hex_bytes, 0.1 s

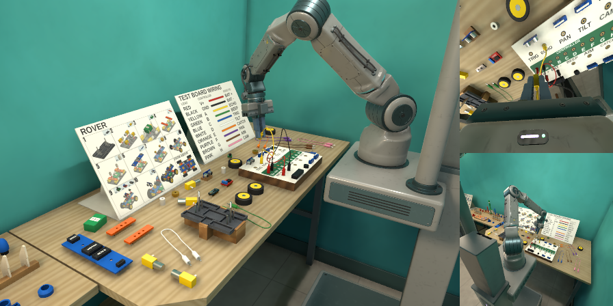R 123 439 1263, 15 97 -20, 85 -2 52, 11. Base. Camera 609, 1 38 93, 100 -2 0

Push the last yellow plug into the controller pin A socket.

82A86C7F38487878C4FFF800800800
